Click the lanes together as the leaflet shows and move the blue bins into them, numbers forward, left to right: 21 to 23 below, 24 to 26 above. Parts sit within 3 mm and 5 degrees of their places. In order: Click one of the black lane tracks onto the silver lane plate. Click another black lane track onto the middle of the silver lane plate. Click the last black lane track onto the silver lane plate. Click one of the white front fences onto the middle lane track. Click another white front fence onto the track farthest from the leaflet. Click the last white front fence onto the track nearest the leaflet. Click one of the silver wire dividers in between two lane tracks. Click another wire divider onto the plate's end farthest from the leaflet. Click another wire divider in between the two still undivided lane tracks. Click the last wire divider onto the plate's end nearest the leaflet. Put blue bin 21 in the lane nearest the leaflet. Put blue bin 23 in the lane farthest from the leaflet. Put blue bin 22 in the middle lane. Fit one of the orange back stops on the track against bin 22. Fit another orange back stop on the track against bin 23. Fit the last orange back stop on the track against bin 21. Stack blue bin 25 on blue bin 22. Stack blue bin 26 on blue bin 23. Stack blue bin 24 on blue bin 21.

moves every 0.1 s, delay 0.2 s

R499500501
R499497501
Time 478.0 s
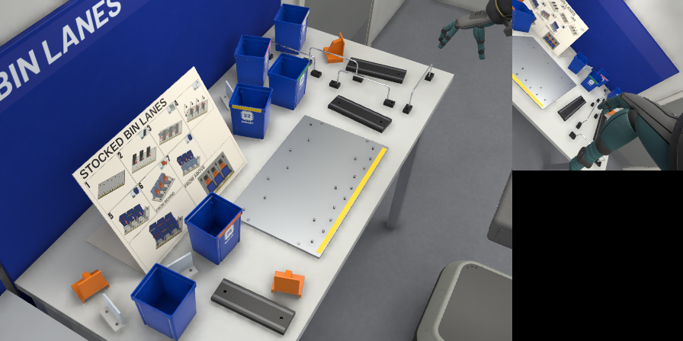C547 R624713548500600500413500550081t513490603i518589604m503589605e714668495

R499491501e500491500
R500482500e500482500
R500473500e500474500
R500467500e500471500
R499466501e500471500
R499468501e499471500
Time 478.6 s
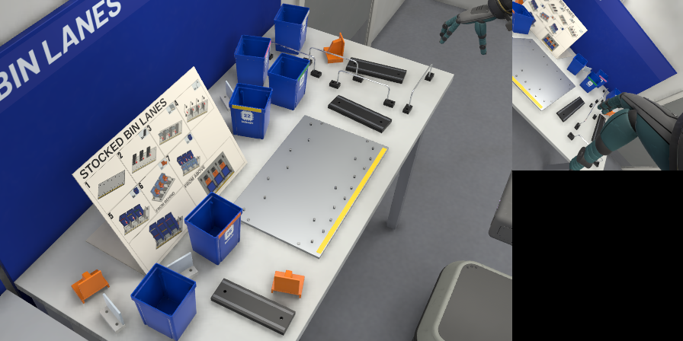C547 R624708548500600500413500550081t513490603i518589604m503589605e714664495

R499472501e499472500
R500473501e500472500
R500474500e500472500
R500479500e501473500
hold
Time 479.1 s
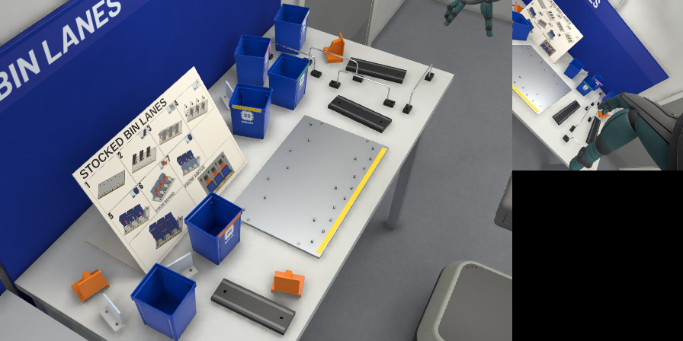C547 R624696548500600500413500550081t513490603i518589604m503589605e713652495

R499495501
hold
hold
hold
B501501500
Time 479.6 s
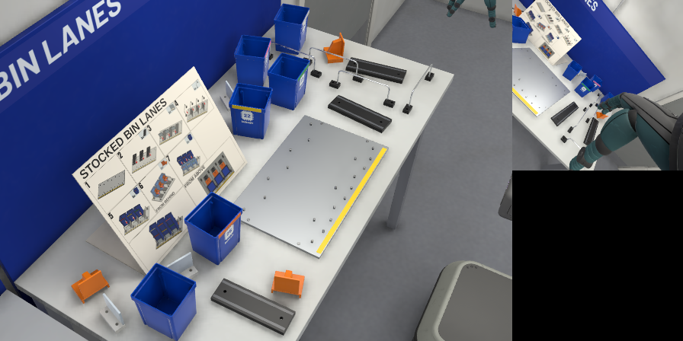C547 R624690548500600500413500550081t513490603i518589604m503589605e714646495

B505505500
B514512499
B524521499
B533530498
B539536498
B545541497
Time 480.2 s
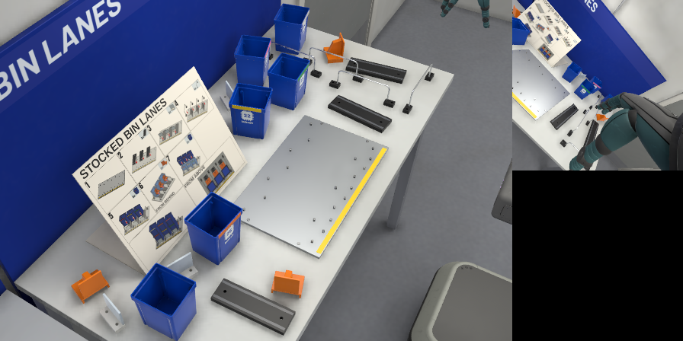C547 R618690547500600500413500550081t513490603i518589604m503589605e707646493

B548544497
B550545497
B549544498
B546542498
B541537498
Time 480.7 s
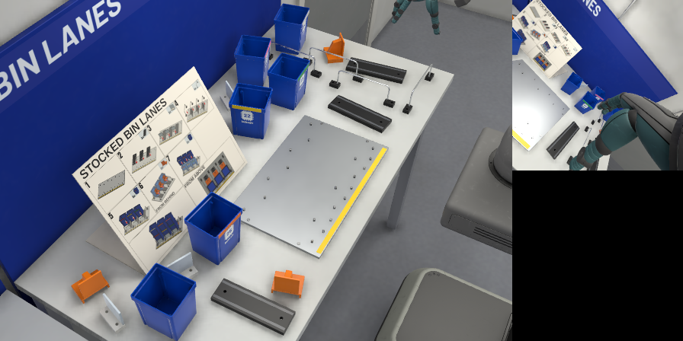C547 R588690541500600500414500551081t513490603i518589604m503589605e676646487

B534531498
B526524498
B517516499
hold
hold
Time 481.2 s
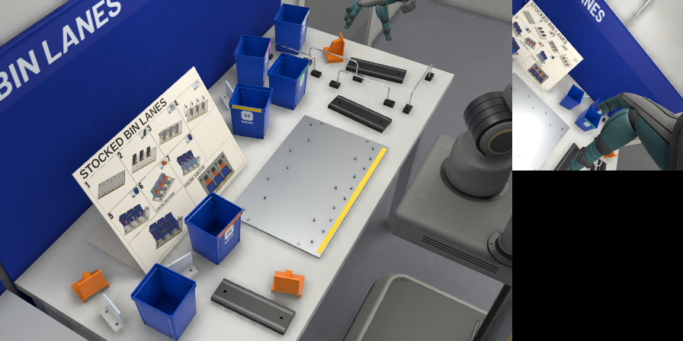C547 R562690536500600500414500551081t513490603i518589604m503589605e651646481

hold
hold
hold
hold
hold
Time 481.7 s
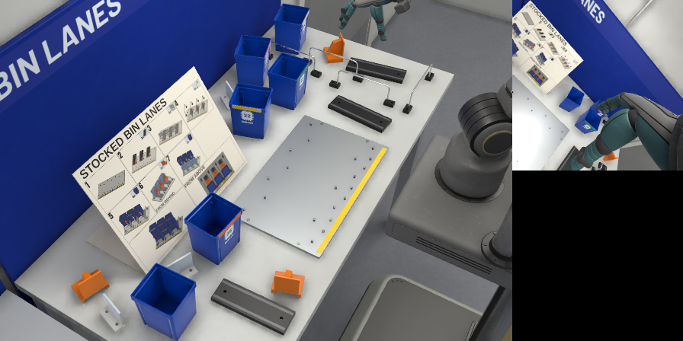C547 R560690536500600500414500551081t513490603i518589604m503589605e648646480

R504509512500505500500t500502501i500498501m500497500
R508520525500511500500t500505501i500495501m500495500
R514532540500518500500m500495500
R517540549500523500500i500499500m500499500
R520545555500526500500t500507501i500497501m500499500
R520546556500526500500t500501500i500499500m500499500
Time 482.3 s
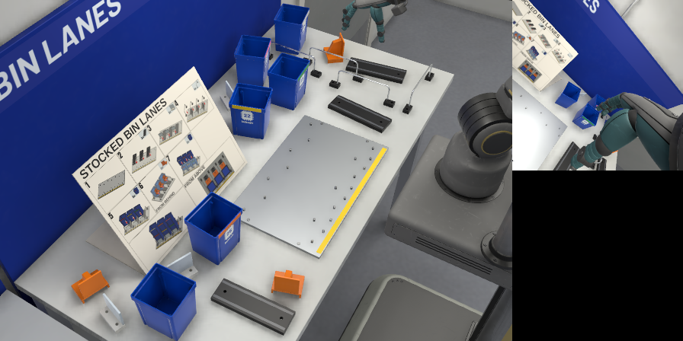C547 R562695542500600500419500559078t513494604i518584605m503585605e646644480

R518540549501523500500i500499500
R514531539501518500500t500497500
R511524531501514500500
R510520527501512500500e467497507
R509518527501512500500e478500513
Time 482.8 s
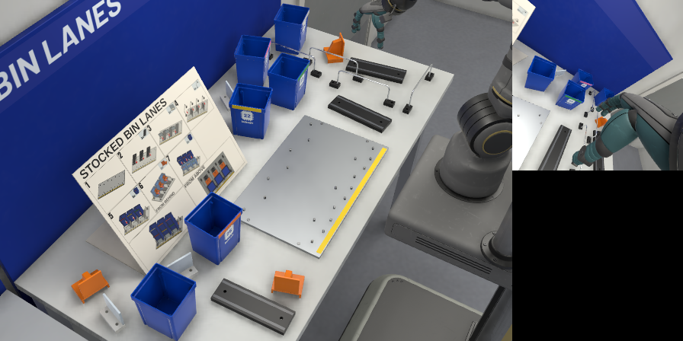C547 R569712561500600499442501582075t513496605i518583605m503584605e630639481

R511521531501514500500e493505525
R512526536501517499500e501509536
R515533541500519499500e502514543
R517540548501522499500e500519551
R519545553501525499500e501527557
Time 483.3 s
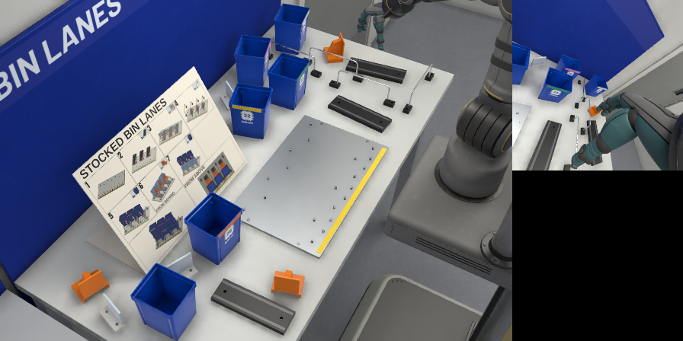C547 R574720572499600499458500591077t513495605i518584605m503584605e623640489

R521549557501527499500e504535561
R522550560501528499500e508545563
R522550561501528500500e511554562
R522550561502528500500e512564558
R522552559502528500500e510572553
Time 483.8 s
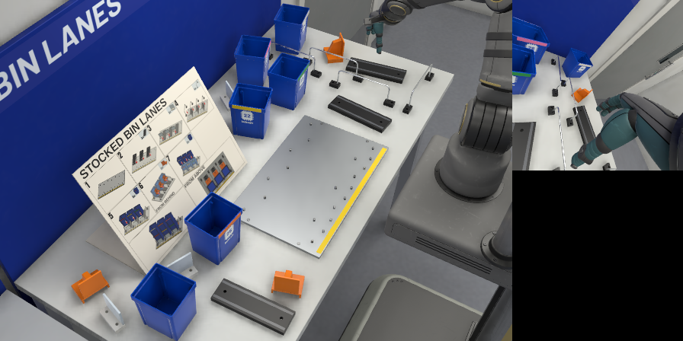C547 R581737593500600499490501599077t513495605i518584605m503584605e625651511

R522554556502527500500e505578546
R520558549501524500500e494575537
R517560540501520500500e485568527
R513557527501514500500
R508549516501509500500
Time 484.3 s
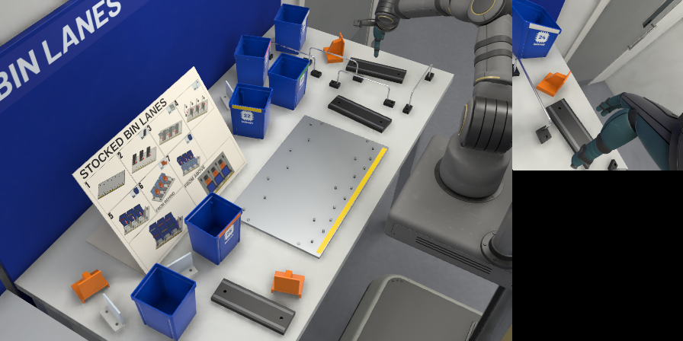C547 R589758616500600499526501597077t513495605i518584605m503584605e627678532

R505533508
hold
hold
hold
R500500500
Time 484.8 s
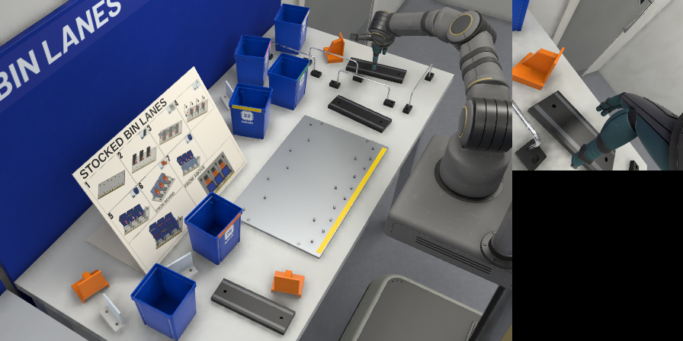C547 R593775623500600499538501593077t513495605i518584605m503584605e622695537

hold
R499506500
R499515499500501499500
R499522499
R499524500
R499520500
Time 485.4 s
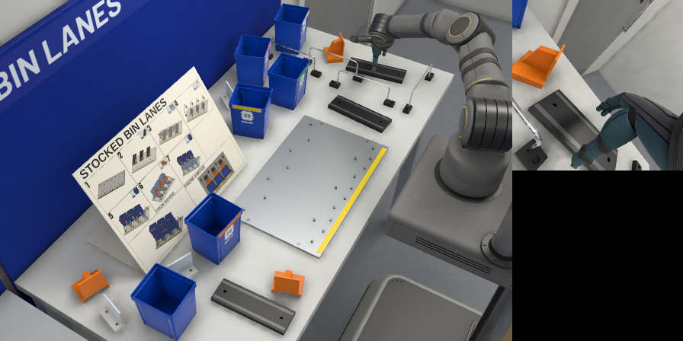C547 R593778623500600500538500592077t513495605i518584605m503584605e622696537

hold
hold
hold
Ri500499500m500499500
Rt500505500i500494500m500494500
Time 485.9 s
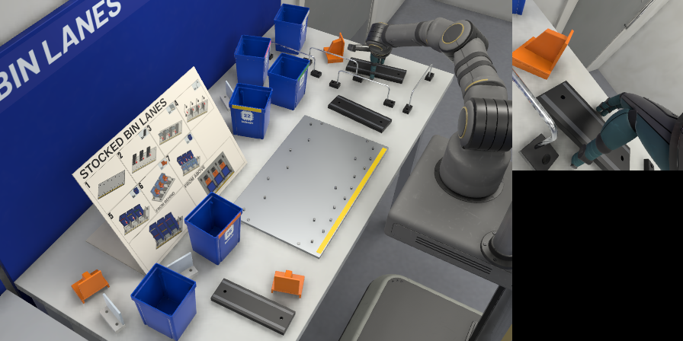C547 R593784623500600500539500592076t513495605i518584605m503584605e620701538

Rt500510500i500488500m500488500
Rt500510500i500488500m500488500
Rt500509499i500489500m500488500
R500496500t500509499i500495500m500495500
R500490500t500497500i500501500m500498500
R500481500t500508501i500495500m500498500
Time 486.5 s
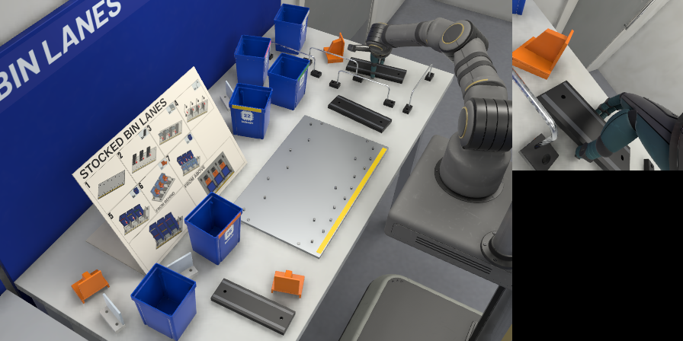C547 R593784623501600500539500592056t513504605i518572605m503573605e620701538

R500472500t501518499i500488499m500495499
R500474500t501527497i499483498m500493499
R500482499m500492499
Ri499483498m500491499
hold
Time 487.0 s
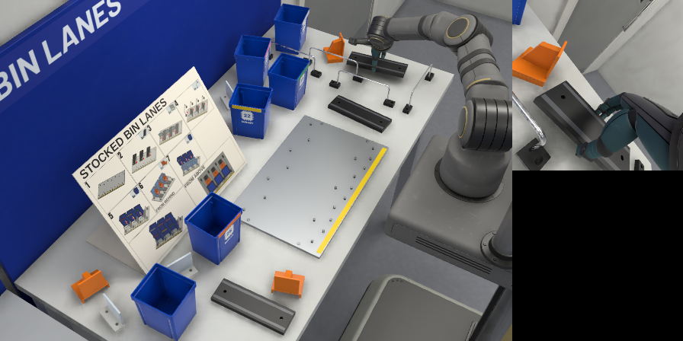C547 R593777623500600500539500592053t513506605i518571605m503571605e621696537

hold
R499497500t502525496
R498485498
R496470493
R491458481500501500500
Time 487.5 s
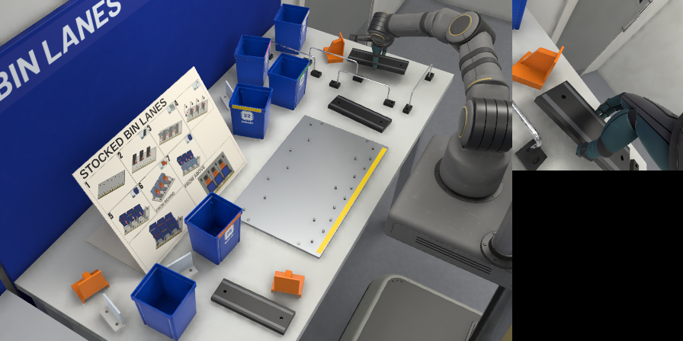C547 R593775623500600500539500592052t513506605i517571605m503571605e622695537

R485455467
R478463451500502500500e513458486
R473475440500503500500e509463486
R469488434500503500500
R468498431500503500500
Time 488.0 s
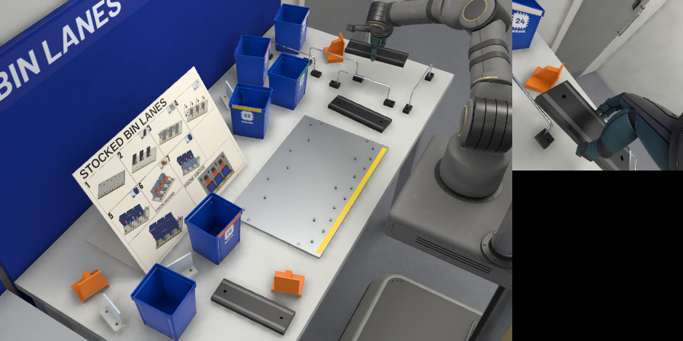C547 R587761612500600500540500592052t513506605i517571605m503571605e625682534

R467505430500503499500
R468509430499503499500
R467511430499503499500
R467512430499503500500t500525497
R467512430500503500500
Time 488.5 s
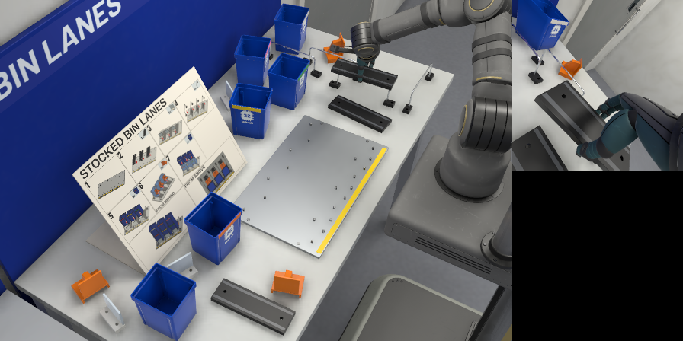C547 R575761585500600501544499590052t513506605i517571605m503571605e624672529

R468512430500503500500
R468511430500503500500
R468512431499503500500
R469513433499503500500
R471517437499503500500
